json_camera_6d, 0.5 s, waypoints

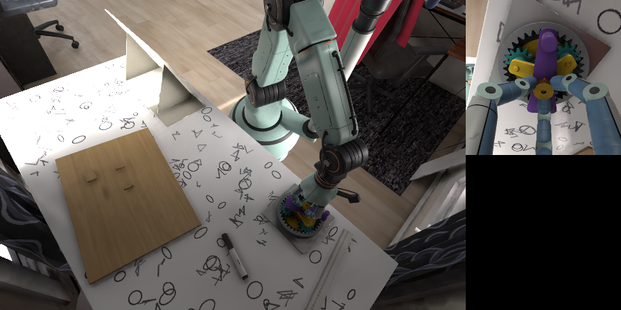R 216 149 752, -9 59 80, -77 47 -43, 20, tips 0 -17 146, 16 9 146, -15 10 146. Base. Camera 753, 9 -59 -80
{"arm": {"position": [0.216, 0.149, 0.752], "rotation": [0.634, 0.654, -0.411, -0.768, 0.475, -0.430], "gripper": 0.020, "thumb": [0.000, -0.017, 0.146], "index": [0.016, 0.009, 0.146], "middle": [-0.015, 0.010, 0.146]}, "base": [0.000, 0.000, 0.000]}

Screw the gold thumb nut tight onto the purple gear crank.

{"arm": {"position": [0.216, 0.149, 0.751], "rotation": [0.572, 0.691, -0.443, -0.815, 0.420, -0.398], "gripper": 0.021, "thumb": [0.000, -0.020, 0.146], "index": [0.017, 0.010, 0.146], "middle": [-0.017, 0.010, 0.146]}, "base": [0.000, 0.000, 0.000]}
